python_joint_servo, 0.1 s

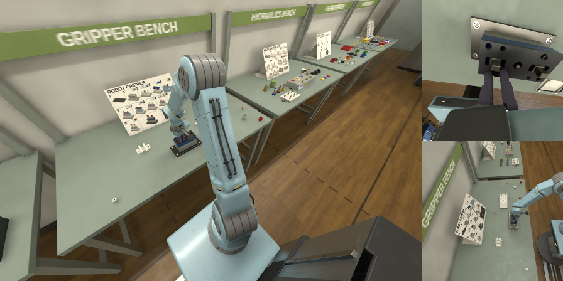R joints 18 31 13 111 -22 46 -33, 525 -66 97, 0 0 -100, 38 -92 0, 12. Torso joints 458. Base. Camera 3 135 665, 54 -42 -73, -62 -78 0
arm.servo_j([0.313, 0.544, 0.230, 1.938, -0.392, 0.795, -0.569])
arm.gripper.move(0.012)
torso.move(0.458)
base.move(0.000, 0.000, 0.000)

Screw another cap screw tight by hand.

arm.servo_j([0.413, 0.557, 0.357, 1.942, -0.498, 0.808, -0.981])
